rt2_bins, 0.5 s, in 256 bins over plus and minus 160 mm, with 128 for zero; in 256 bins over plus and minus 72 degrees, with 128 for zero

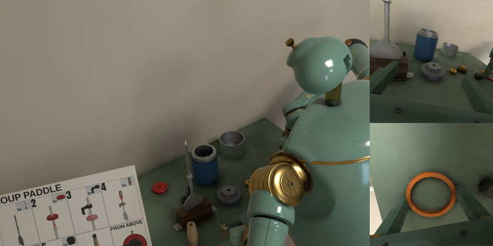R 346 -213 15, 0 0 -100, 3 100 0, 81. L 301 148 93, 86 -50 -10, -51 -86 0, 110. Base. Camera -437 948 1223, 61 -53 -59, -71 -70 -10

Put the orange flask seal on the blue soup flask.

0 134 136 175 128 128 128 79 128 128 128 128 128 128 0 128 128 128
